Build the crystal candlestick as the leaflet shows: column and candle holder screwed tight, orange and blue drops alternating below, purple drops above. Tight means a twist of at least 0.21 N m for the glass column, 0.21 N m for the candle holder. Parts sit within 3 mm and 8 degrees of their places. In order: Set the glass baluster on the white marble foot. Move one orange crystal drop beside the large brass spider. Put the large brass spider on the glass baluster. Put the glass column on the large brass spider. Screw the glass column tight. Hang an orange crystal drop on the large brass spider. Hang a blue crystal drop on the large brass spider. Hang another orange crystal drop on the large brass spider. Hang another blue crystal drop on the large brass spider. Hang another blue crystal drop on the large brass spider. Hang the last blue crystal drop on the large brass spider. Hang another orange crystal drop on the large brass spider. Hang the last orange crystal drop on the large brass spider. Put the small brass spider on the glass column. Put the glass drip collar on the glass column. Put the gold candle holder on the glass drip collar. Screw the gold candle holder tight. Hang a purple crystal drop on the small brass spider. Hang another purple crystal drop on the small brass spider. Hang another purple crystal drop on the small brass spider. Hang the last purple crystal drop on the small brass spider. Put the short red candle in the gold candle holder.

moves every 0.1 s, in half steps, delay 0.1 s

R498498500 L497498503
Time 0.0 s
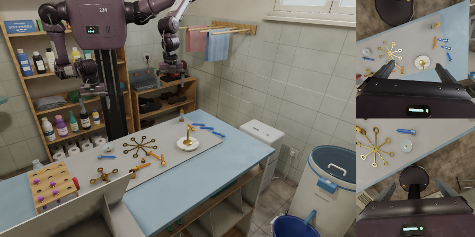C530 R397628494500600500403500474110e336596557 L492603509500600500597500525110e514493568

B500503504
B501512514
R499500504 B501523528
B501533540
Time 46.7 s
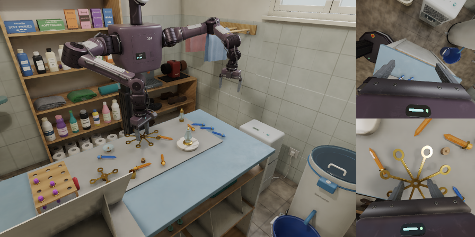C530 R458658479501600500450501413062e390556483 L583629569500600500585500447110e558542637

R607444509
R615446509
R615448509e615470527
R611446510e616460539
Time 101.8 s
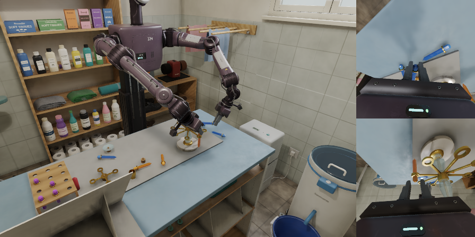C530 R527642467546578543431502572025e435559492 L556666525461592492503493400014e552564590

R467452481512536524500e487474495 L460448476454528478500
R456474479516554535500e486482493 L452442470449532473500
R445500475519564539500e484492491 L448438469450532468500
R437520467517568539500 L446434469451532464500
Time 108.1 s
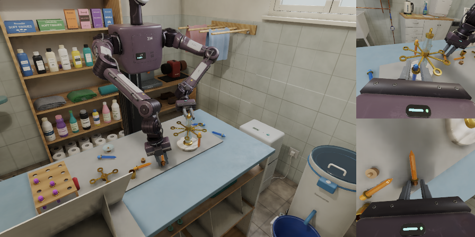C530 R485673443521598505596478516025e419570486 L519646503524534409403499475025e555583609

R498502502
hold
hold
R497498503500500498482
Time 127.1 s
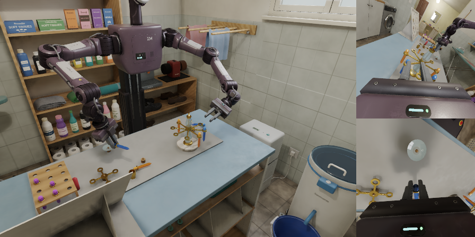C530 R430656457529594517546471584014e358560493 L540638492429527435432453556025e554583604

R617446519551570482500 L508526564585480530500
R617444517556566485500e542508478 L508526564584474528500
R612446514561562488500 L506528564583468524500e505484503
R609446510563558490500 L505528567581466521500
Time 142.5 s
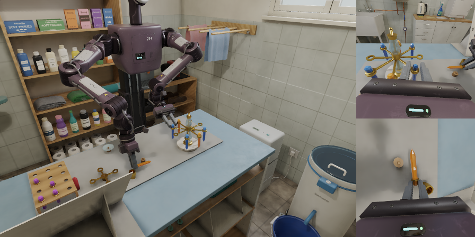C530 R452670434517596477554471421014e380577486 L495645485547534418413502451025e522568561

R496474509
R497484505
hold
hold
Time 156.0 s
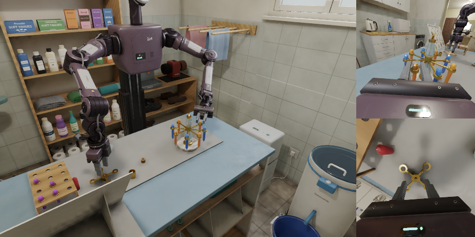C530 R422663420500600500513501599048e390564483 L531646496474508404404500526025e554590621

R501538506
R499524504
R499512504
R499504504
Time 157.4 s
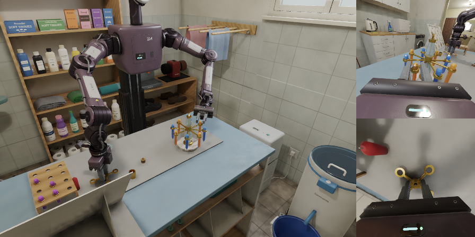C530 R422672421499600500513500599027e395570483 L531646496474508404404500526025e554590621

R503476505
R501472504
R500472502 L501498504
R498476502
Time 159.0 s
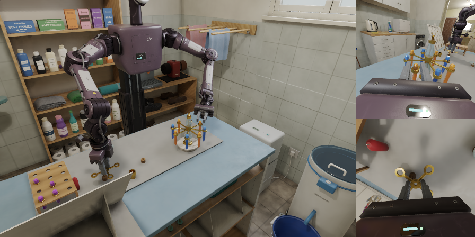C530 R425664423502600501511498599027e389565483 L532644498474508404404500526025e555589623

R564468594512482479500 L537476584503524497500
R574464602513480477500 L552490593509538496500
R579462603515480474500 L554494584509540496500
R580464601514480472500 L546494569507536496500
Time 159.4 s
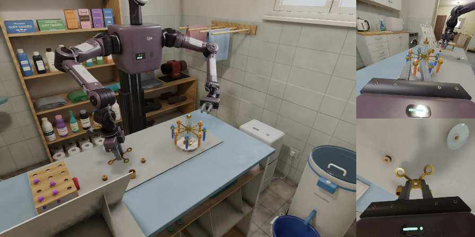C530 R439658442516598510497490599027e379561484 L540639514459512410409501541025e558579635

R582462598514482472500 L530496551505526497500
R585458596513486475500 L518498533504516499500
R591450576515498486500 L511500520502510500500
R595442556520512499500 L507500513500506500500
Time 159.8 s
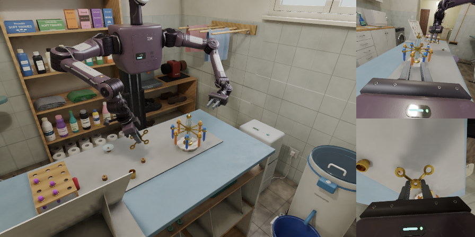C530 R458650463533592522482483597027e374561486 L548639526442516420419500558025e559575638

R601440547518516506500e580486484
R600440545514514509500e589480486
R596436552507510511500e593476493
R593432557499508513500
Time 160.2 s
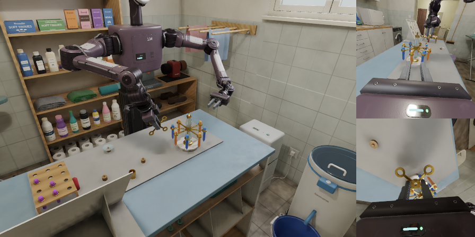C530 R480637474533589531492470595027e389559483 L549639527440516421420500560025e559575638

R593430547486508520500e622448513
R593434530476508528500e652416537
R588446517471510533500e661404566 L500498502
R576462508466512532500e658424589
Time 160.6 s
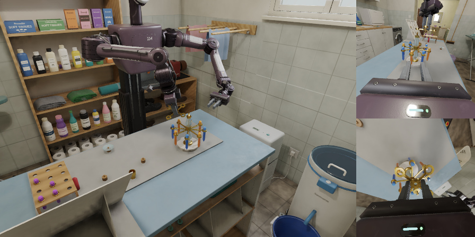C530 R502623483520596522502478597027e415546486 L549639527440516421420500560025e559575638

R551490507471510525500e621462583
R526518508479506517500e582494562
R507528505490502508500e544510533
R498524502e522512514
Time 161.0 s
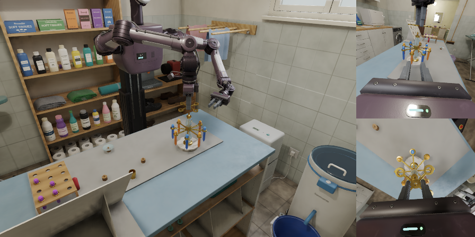C530 R515620485500600501512499599027e441536501 L550639528440516421420500560025e559575638

R496518501
R497512503
hold
hold
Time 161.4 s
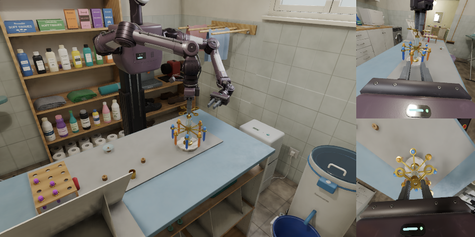C530 R515625485499600499512501599027e443537502 L549639527440516421420500561025e559574638

hold
hold
hold
hold
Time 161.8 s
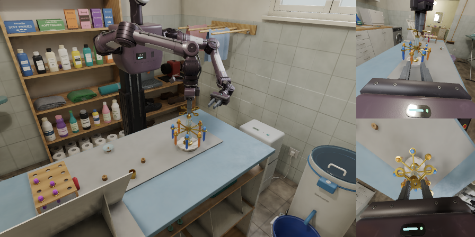C530 R515625485499600499512501599027e443537502 L549639527440516421420500560025e559574638

R494498501 L496498501
R492500500 L494496499
hold
R494498499
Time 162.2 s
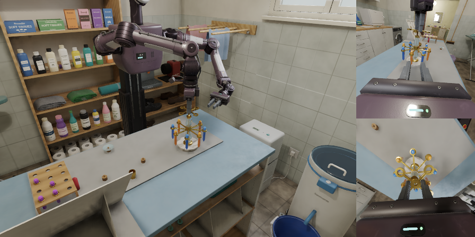C530 R515625485499600499512501599027e443537502 L549639527440516421420500560025e559574638

hold
hold
R498500498
R499504496
hold
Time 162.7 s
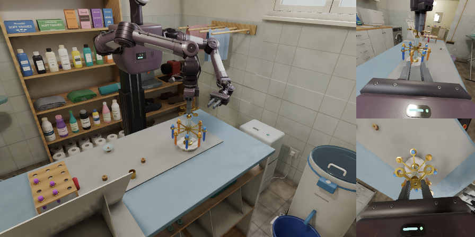C530 R515625484499600499512501599027e443537502 L549639527440516421420500560025e559574638

R498500498
hold
hold
hold
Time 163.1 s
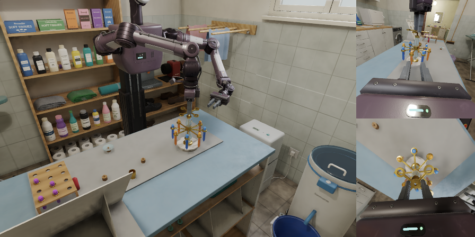C530 R515625484499600499512501599027e444538502 L549639527440516421420500560025e559574638

R494504501
R492508502
R494512499
R496512499
R496514501
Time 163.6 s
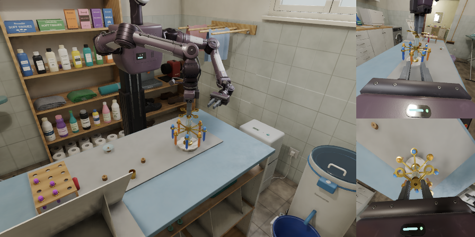C530 R515627484499600500512500599027e443539502 L549639527440516421420500560025e559574638

R494514501
R494510501
R495506503
hold
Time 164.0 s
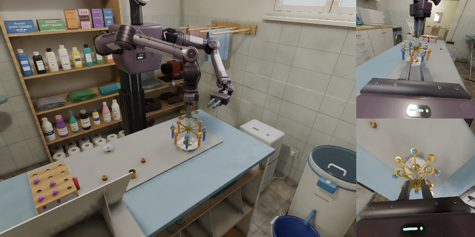C530 R515630484499600499512501599027e443541501 L549639527440516421420500560025e559574638

R496500501
hold
hold
R496500501500500500515
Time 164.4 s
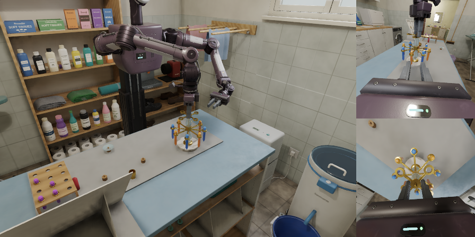C530 R515631484499600500512501599027e444541501 L549639527440516421420500560025e559574638

hold
hold
hold
hold
hold
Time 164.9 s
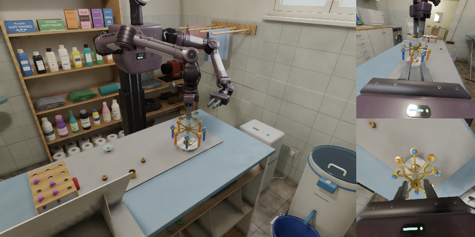C530 R515631484499600500512501599042e444541501 L549639527440516421420500560025e559574638

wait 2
R494486501
R492472500500504498534
R476456495500514498500
R455448492500526500500e464462488
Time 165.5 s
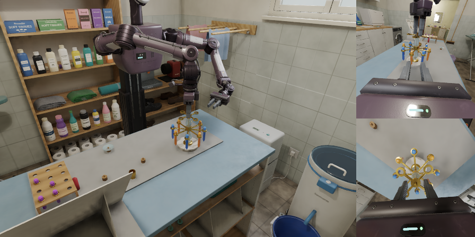C530 R514628484500600499513501599042e443539501 L549639527440516421420500560025e559574638

R425472486500542500500e440470471
R400506486500554500500
R385528483500556500500
R383536481502556500500
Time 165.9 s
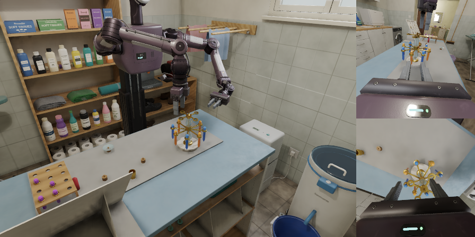C530 R500623481500600499542501591076e427534493 L549639527440516421420500560025e559574638

R384540485502556500500
R385538489500554500500
R386538487500554502500e406524484
R383542483500556502500e406524493
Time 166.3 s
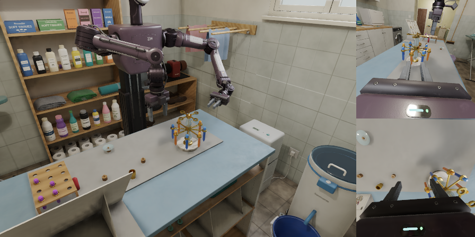C530 R474632478500600499576500565076e403540485 L549639527440516421420500560025e559574638

R385542481500556500500
R385544481500554500500
R385546483500554500500
R388544484500554500500
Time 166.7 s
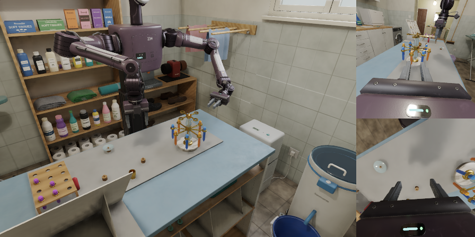C530 R449641474500600500596500527076e380546485 L549639527440516421420500560025e559575638

R386542485500554502500
R388540486500554500500
R405540487500548500500
R426542490500540500500
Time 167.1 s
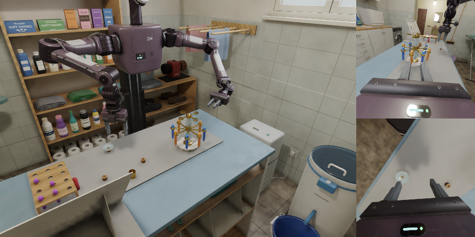C530 R424651471500600500599500484076e358555493 L549639527440516421420500560025e559575638

R453536492500528500500
R477526497500516502500
R490514500
R497506503
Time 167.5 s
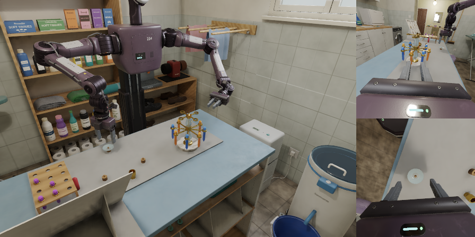C530 R412659469500600501593501462076e352558498 L548639527440516421420500560025e559575638

hold
R498500502 L498498502
hold
hold
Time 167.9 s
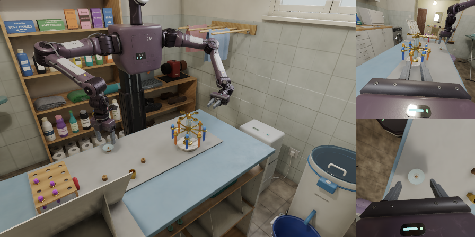C530 R412660470499600501593501462076e352558498 L549639527440516421420500560025e559575638

hold
hold
R501498504
R503498503
hold
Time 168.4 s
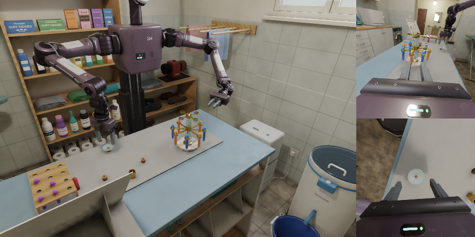C530 R412660470499600501593501462076e352558498 L549639527440516421420500560025e559575638

hold
hold
R498506502500502498500
R500516502
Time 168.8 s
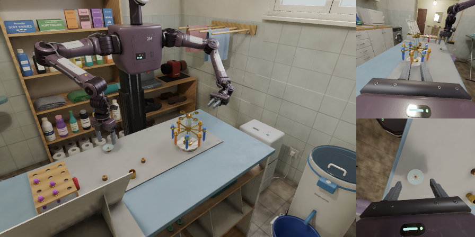C530 R412661470499600500593501462076e352558497 L549639527440516421420500560025e559575638

R500532502
R500540502e516514488 Le501500496
R500534502
R501522504
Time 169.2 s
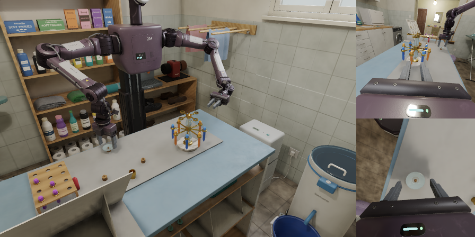C530 R413668470500600501592501461076e354560496 L549639527440516421420500560025e559575638

R498512502
R498506502
hold
hold
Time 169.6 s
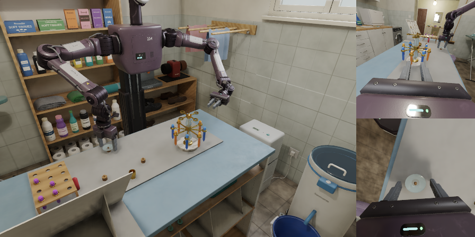C530 R413671470500600500592500461076e355561495 L549639527440516421420500560025e559574638

R498498502500500500469
hold
hold
hold
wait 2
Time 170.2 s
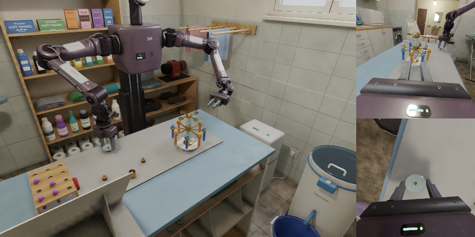C530 R413671470500600501592500461055e355561495 L549639527440516421420500560025e559575638

hold
R498488502
R498478500
R500474500
R500474502
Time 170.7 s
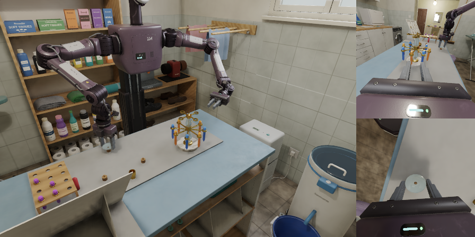C530 R413668470500600500592500461055e354561496 L549639527440516421420500560025e559575638

R500482502
R498490502
hold
hold
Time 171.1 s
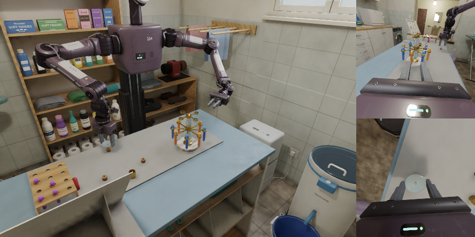C530 R413665470500600500592500461055e353560497 L549639527440516421420500560025e559575638

hold
R511492504500498500500
R528482506
R553470508500496500500
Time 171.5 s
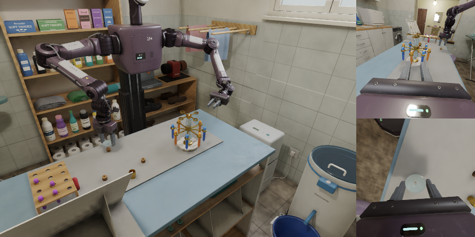C530 R415663470500600501593500462055e353560496 L549639527440516421420500560025e559575638

R575458514500494500500
R594448518500492500500
R608442517500492500500
R610442516500492500500e601470465
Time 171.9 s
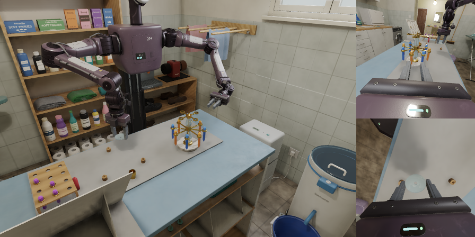C530 R433654472500600500594500467055e363558490 L549639527440516421420500560025e559575638

R608442517500492500500e603456473
R607442519500492500500e609448484
R607442521500492500500e609446494
R610440522500492498500e610444506
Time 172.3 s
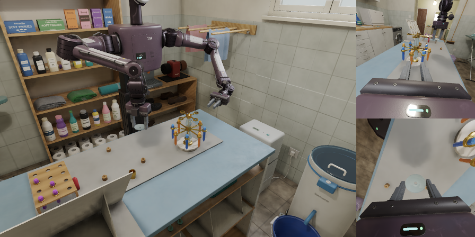C530 R458641476499600501596501473055e385549484 L549639527440516421420500560025e559574638

R614438523500492498500e612448516
R614440521500490500500e617454527
R614442521500490500500e615458538
R611440518500492498500e609468545
